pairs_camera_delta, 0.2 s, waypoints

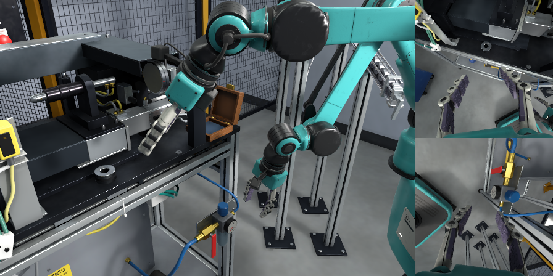R 149 201 995, -18 77 61, -61 -57 54, 60. L -101 -5 646, -53 64 56, 27 -50 82, 76. Camera 1349, 0 -89 -47

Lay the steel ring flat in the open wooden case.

R: position x=+36 y=-33 z=+37 rotation rx=-4.0 ry=+1.8 rz=+1.5 grip=+3 | L: position x=-44 y=+16 z=+40 rotation rx=+1.0 ry=-2.0 rz=+9.6
